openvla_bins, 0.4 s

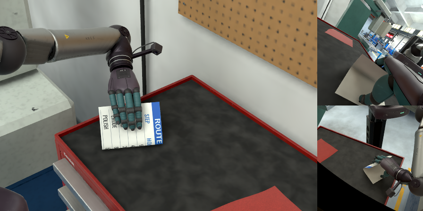R -58 38 1078, 12 98 15, 12 14 -98, 74, tips 15 4 125, 21 92 126, 4 93 125, -12 89 122, -28 91 108. Camera 720, 1 -80 -60

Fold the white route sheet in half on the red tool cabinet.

128 130 132 135 127 129 168 128 128 128 128 125 128 128 122 128 128 125 128 128 125 128
